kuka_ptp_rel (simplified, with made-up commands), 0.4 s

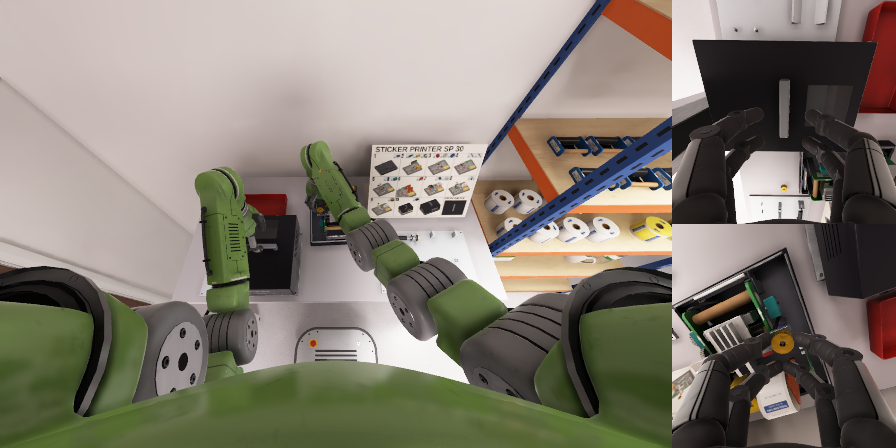R joints -27 40 8 49 140 119 94, 585 57 112, 0 0 -100, 31 95 0, 19, tips 19 -19 147, 18 17 146, -18 4 146, -18 -8 146. L joints 10 -38 82 69 119 149 -70, 413 255 188, 0 0 -100, 100 0 0, 46, tips 18 31 147, 18 -31 146, -18 -31 147, -18 31 146. Torso joints 845. Base. Head 0 60. Camera 100 1 824, 50 0 -87, 0 -100 0

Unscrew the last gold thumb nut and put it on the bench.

R: PTP_REL {A1 -0.44, A2 1.04, A3 0.40, A4 -2.40, A5 0.40, A6 -1.06, A7 -15.49}
R: GRIP(4.3)
L: GRIP(46.5)
